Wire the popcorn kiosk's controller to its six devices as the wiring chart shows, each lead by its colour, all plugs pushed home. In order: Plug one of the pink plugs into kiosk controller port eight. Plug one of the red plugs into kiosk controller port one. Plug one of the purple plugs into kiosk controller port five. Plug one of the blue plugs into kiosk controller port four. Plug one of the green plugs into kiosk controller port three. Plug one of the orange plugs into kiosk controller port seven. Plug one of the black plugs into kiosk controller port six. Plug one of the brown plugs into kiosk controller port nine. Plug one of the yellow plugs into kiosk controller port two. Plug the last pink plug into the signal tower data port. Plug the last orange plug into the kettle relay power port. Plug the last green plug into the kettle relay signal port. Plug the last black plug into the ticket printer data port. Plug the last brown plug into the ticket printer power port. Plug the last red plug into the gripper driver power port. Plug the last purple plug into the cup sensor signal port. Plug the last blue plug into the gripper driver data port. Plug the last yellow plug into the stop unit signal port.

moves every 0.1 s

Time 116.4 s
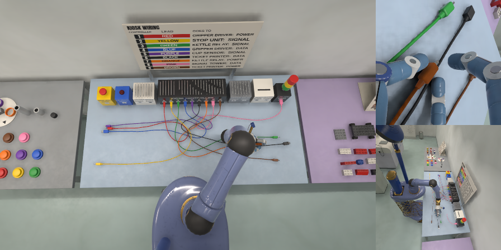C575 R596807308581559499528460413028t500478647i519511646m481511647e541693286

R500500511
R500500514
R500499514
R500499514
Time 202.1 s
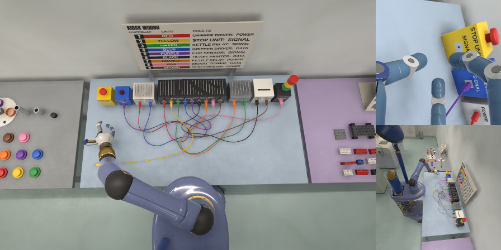C575 R378790327460549577565456562031t500476647i521511647m480511646e438691252

R506501460497475498500
R505502461497475498500
R505503461498474498500e518486513
R505504461498474498500
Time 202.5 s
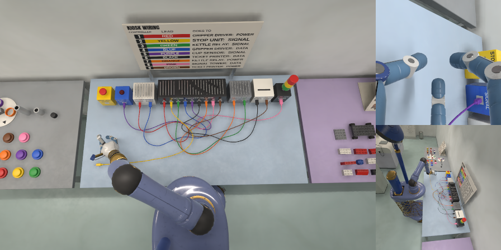C575 R380791308436553556537457582031t500476647i521512647m480512646e446683256

R505506459498474498500
R505506460498474498500
R504507460498473498500
R504508461498473498500
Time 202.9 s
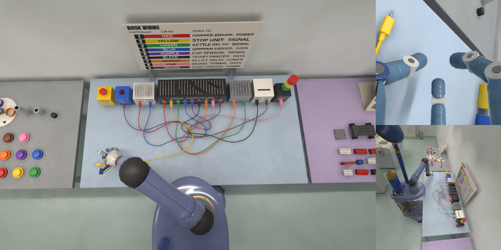C575 R382794292424556532507458590031t500476647i521512647m480512646e452681262

R504511464498475498500
R499519472498481498500e498514513
R493525482499487499500
R493518491
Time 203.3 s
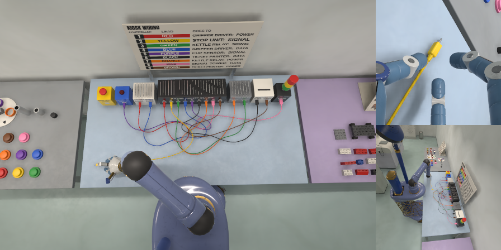C575 R382800277420559506477460589031t500476647i521512647m480512646e452686267

R498507498
R501500500500499500500
hold
hold
